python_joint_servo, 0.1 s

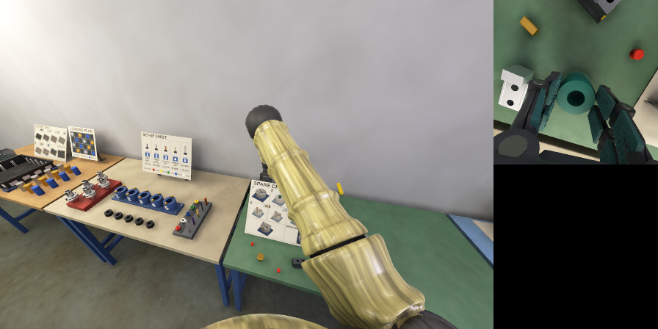R joints 108 5 -24 76 35 -40 -97, 830 -482 60, 0 0 -100, -83 56 1, 49. Torso joints 787. Base. Camera 131 -36 833, 76 -33 -57, -40 -92 0
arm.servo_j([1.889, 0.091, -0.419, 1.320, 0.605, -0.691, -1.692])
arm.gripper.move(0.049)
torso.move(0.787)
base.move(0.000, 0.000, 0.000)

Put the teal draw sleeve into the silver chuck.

arm.servo_j([1.889, 0.088, -0.424, 1.322, 0.616, -0.694, -1.699])
arm.gripper.move(0.039)
base.move(0.000, 0.000, 0.001)
